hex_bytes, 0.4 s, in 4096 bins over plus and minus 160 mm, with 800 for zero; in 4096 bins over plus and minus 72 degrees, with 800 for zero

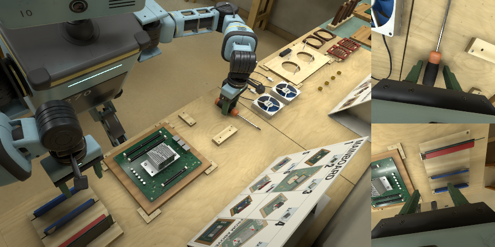R -198 589 315, 0 100 0, -73 0 -68, 70. L 221 701 710, 0 100 0, -65 0 -76, 51. Base. Camera 721, 6 75 66, 100 -8 0

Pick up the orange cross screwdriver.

8008008008008008005E38017FC83C8008008008A9800800800
